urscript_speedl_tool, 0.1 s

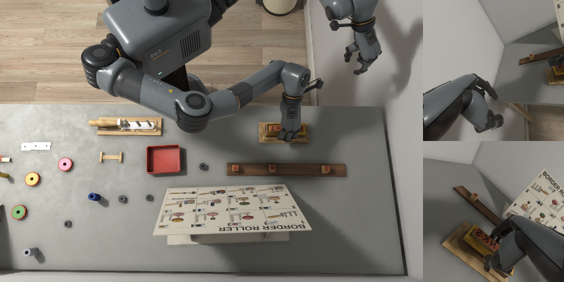R 263 1055 328, -5 100 -1, 1 -1 -100, 34, tips 17 23 123, 26 73 124, 6 74 124, -15 73 121. L 467 927 512, 0 100 -2, -60 2 80, 19, tips 17 -22 124, 26 -71 125, 6 -44 75, -13 -40 66. Base. Camera 1107, -1 97 26, 100 1 0

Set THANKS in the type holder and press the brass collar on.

speedl(in_tool([-0.001, -0.005, -0.013, 0.00, 0.00, 0.00]), a=5) # right
rq_move(205) # right
set_thumb([0.000, 0.000, 0.000]) # right
set_index([0.000, 0.000, 0.000]) # right
set_middle([0.000, 0.000, 0.000]) # right
set_ring([0.000, 0.000, 0.000]) # right
speedl(in_tool([0.000, 0.000, 0.000, 0.00, 0.00, 0.00]), a=5) # left
rq_move(204) # left
set_thumb([0.000, 0.000, 0.000]) # left
set_index([0.000, 0.000, 0.000]) # left
set_middle([0.000, 0.000, 0.000]) # left
set_ring([0.000, 0.000, 0.000]) # left
set_base([0.000, 0.000, 0.00])
